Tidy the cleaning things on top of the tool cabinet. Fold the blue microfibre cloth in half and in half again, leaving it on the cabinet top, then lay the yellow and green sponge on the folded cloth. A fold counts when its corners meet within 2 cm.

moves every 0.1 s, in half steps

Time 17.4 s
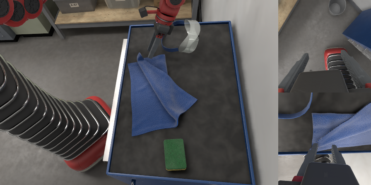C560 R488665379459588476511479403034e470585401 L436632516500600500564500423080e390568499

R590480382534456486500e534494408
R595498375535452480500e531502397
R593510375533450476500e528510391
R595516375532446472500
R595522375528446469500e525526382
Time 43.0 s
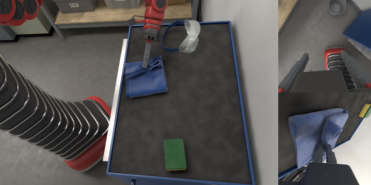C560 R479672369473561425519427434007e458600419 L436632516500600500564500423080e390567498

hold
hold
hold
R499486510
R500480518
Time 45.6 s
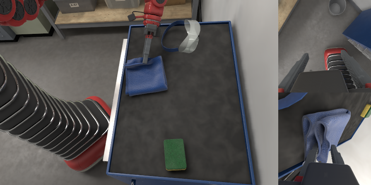C560 R479671376474561425519427434030e457600423 L436632516500600500564500423080e390567498

R492494560502498498500
R492486560
R494462544
R494440528
R496448512
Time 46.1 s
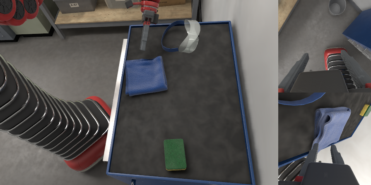C560 R478664388475562426519428433030e455596430 L436632516500600500564500423080e390567499

R496472501
hold
hold
R500498498
hold
hold
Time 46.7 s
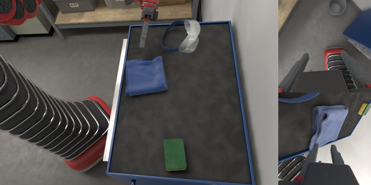C560 R478662388474562426519428433030e454594430 L436632516500600500564500423080e390567498

R510486451508494519509
R522478404517486540518e562470427
R531478369524478549500e569476404
R534486361526474548526e555492404
R532492359527472544500e542506407
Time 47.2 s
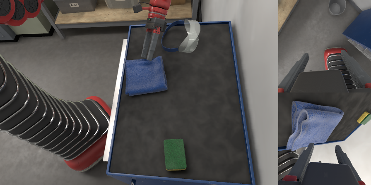C560 R483659368466563430544445429057e465589415 L436632516500600500564500423080e389567499

R532496361529468540509e545508403
R532500359529466538500e541512402
R532504359530464534509e535510402
R532506359530462530500e531514401
R532508361531458526504e525510400
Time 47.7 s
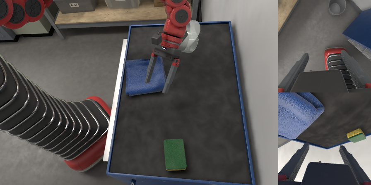C560 R491660336463568437574481436075e474591391 L436632516500600500564500423080e389567498

R532510361531456524500e519508400
R532512361530452520500e515500395
R534516361530448516500e509506394
R532518363528444514500e504502392
R531524365527442509500e496504393
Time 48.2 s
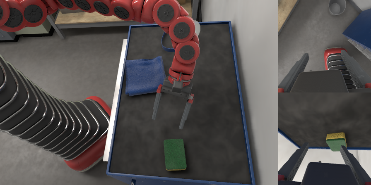C560 R499663304473578443594508467079e478591366 L436632516500600500564500423080e390567498

R528526377524442505500e489502398
R519516418516460500500e489504432
R509506463e492502471
hold
hold
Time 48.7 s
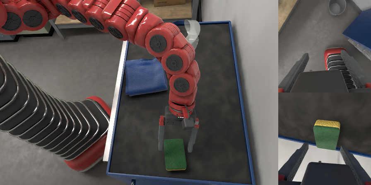C560 R503667287486584447599513494079e476592351 L436632515500600500564500423080e390567499

hold
hold
hold
hold
R498498502
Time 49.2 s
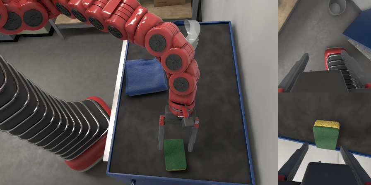C560 R503667287486584447599512494079e476592352 L436632515500600500564500423080e390567499

hold
hold
R496498499
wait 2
R497516494500498498500
R494536487501496496500
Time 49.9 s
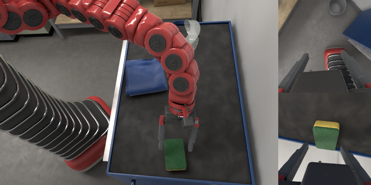C560 R503668287487584447599512494079e476592352 L436632516500600500564500423080e390567499

R492550481501496496500
R492548481501496494500
R496532487
hold
hold
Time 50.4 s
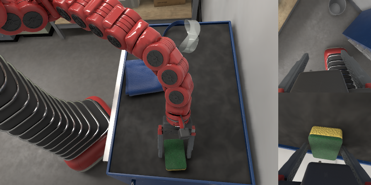C560 R502678283490584447599509497079e475597348 L436632515500600500564500423080e390567499

R498496500500498500468
hold
hold
hold
hold
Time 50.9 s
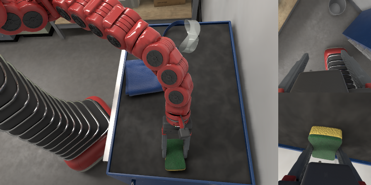C560 R503677283490584447600510497049e475597348 L436632515500600500564500423080e390567499

hold
hold
hold
R491466521498516502500
R484434546498530504500
R478420574498540504500
